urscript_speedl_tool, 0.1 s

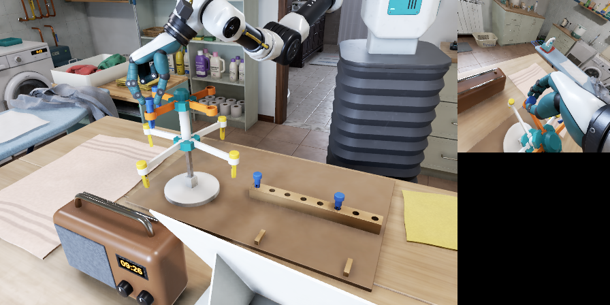R -179 249 692, -7 97 -24, -100 -7 1, 14, tips 15 31 125, 24 60 126, 6 62 125, -10 43 56, -22 42 51. Base. Camera 553, -2 49 87, 100 4 0

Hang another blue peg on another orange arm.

speedl(in_tool([0.004, -0.003, -0.006, 0.00, 0.00, 0.00]), a=5)
rq_move(255)
set_thumb([0.000, 0.000, 0.000])
set_index([0.000, 0.000, 0.000])
set_middle([0.000, 0.000, 0.000])
set_ring([0.000, 0.000, 0.000])
set_little([0.000, 0.000, 0.000])
set_base([0.000, 0.000, 0.00])
